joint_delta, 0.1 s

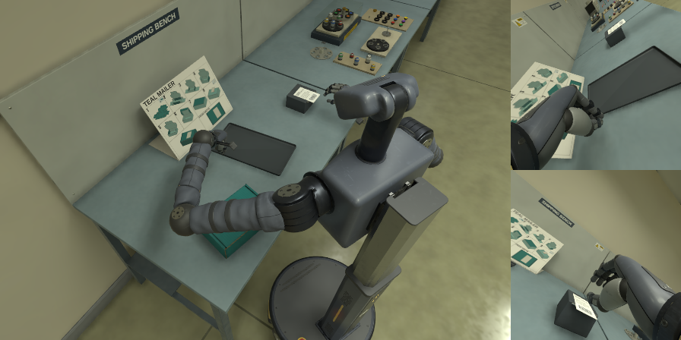R joints -4 45 6 91 -31 27 78, 579 -398 156, 80 33 -51, 47 20 86, 20, tips 14 29 124, 21 64 125, 4 64 125, -13 65 122, -27 67 109. L joints 57 49 -62 97 75 -51 -9, 586 165 132, 9 -9 -99, -65 75 -12, 0, tips 14 -39 124, 21 -48 125, 4 -49 125, -13 -51 122, -28 -53 110. Torso joints 760. Base. Camera -274 573 1152, 53 -35 -77, -56 -83 -1

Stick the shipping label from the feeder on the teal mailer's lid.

R552511491424511551500501t500500500i500500500m500500500r500500500l500500500 L500501500501501500500500t500496499i501498500m500500499r500499500l500500500 B500500500
